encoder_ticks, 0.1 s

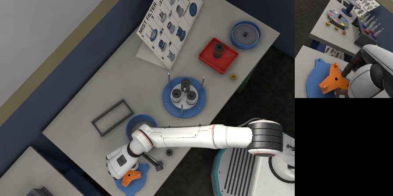R joints -11 31 87 30 43 -78, 721 240 917, 2 3 -100, 64 77 4, 19, tips 21 38 176, 21 93 178, 10 64 89, -14 61 80, -31 59 72. Torso joints 461. Camera 474 298 2308, 18 -27 -95, -95 -29 -9
1921,2403,3038,2391,2540,1159,19,21,38,176,21,93,178,10,64,89,-14,61,80,-31,59,72,461

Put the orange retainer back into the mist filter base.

1921,2397,3032,2379,2550,1168,4,22,51,173,23,79,175,9,64,89,-14,62,79,-30,59,72,461
